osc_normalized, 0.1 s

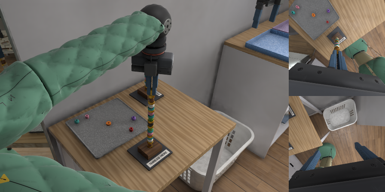R 594 -441 363, 0 0 -100, 0 -100 0, 110. L 576 142 280, 0 0 -100, -73 -68 0, 4. Base. Camera 106 528 712, 64 -49 -60, -60 -80 1

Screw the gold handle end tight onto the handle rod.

[0.000, 0.000, 0.000, 0.000, 0.000, 0.000, -1.00, 0.000, 0.000, 0.000, 0.000, 0.001, -0.255, 0.89, 0.000, 0.000, 0.000]
